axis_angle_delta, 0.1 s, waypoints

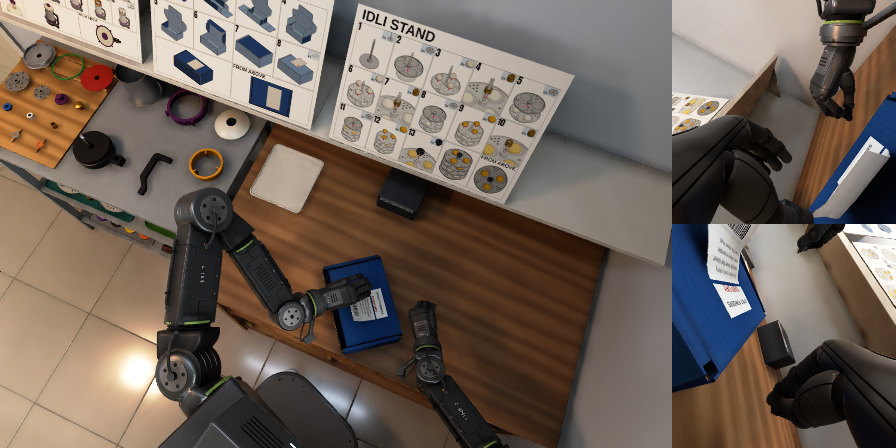R 547 -26 884, 56 14 -81, 36 85 39, 0, tips 11 39 104, 19 43 106, 3 42 105, -11 42 102, -24 44 92. L 453 117 952, 62 -2 -79, -66 54 -53, 46, tips 11 -8 104, 18 -65 105, 4 -66 105, -10 -66 102, -23 -68 92. Base. Camera 223 -40 2122, 25 26 -93, 71 -71 0

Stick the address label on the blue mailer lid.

right position: -0.1 0.1 0.0; thumb: 0.2 1.0 -0.4; index: -0.1 -0.7 -0.3; middle: 0.1 -0.3 -0.2; little: 0.0 0.0 0.0
left position: 0.0 0.2 0.1; rotation: 0.70 0.43 0.56 0.5; gripper: 4.1; thumb: 0.1 -0.5 0.0; ring: 0.0 0.0 0.0; little: 0.0 0.0 0.0
base: 0.0 0.0 0.0
